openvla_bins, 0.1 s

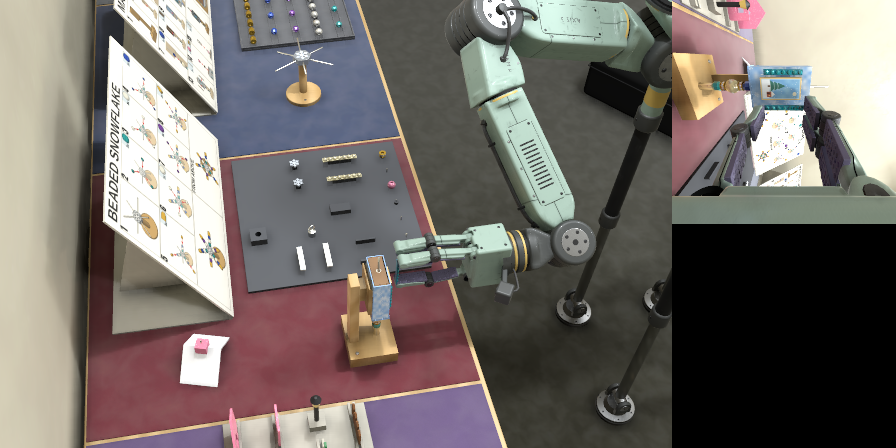R 105 63 1235, -98 13 -11, -1 -66 -75, 49. Base. Camera 1110, 0 -66 -75

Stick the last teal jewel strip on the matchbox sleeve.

125 128 128 128 128 128 97 128 128 128
